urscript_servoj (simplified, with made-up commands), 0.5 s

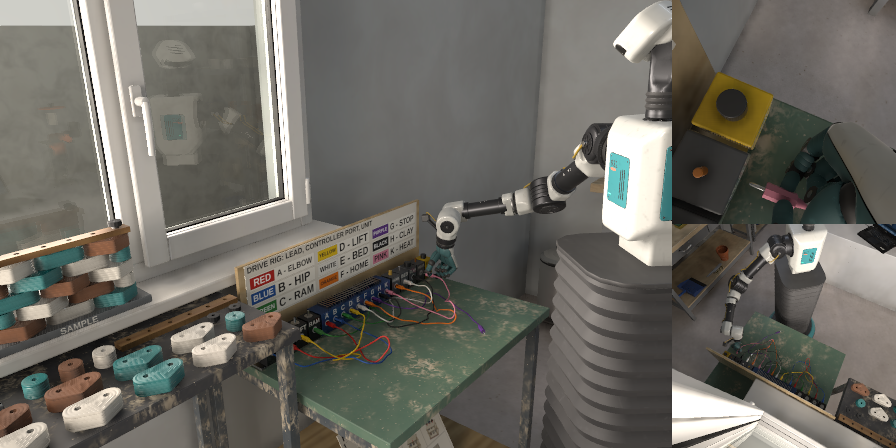R joints 4 53 65 -137 70 -52, 392 -557 31, 54 16 -82, -62 -58 -53, 0, tips 17 35 105, 19 56 107, 7 45 62, -10 43 56, -22 41 51. Torso joints 346. Base. Camera 670 1159 783, 2 -95 -30, -100 -1 -4
servoj([0.0780, 0.9276, 1.1358, -2.3850, 1.2210, -0.9051])
rq_move(254)
set_thumb([0.017, 0.035, 0.105])
set_index([0.019, 0.056, 0.107])
set_middle([0.007, 0.045, 0.062])
set_ring([-0.010, 0.043, 0.056])
set_little([-0.022, 0.041, 0.051])
set_torso([0.346])
set_base([0.000, 0.000, 0.0000])

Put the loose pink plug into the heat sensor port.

servoj([0.1302, 0.9089, 1.0769, -2.4092, 1.2186, -0.9450])
rq_move(255)
set_thumb([0.021, 0.057, 0.092])
set_index([0.024, 0.036, 0.093])
set_middle([0.007, 0.044, 0.063])
set_ring([-0.010, 0.042, 0.056])
set_little([-0.021, 0.041, 0.051])
set_base([0.000, 0.000, 0.0001])
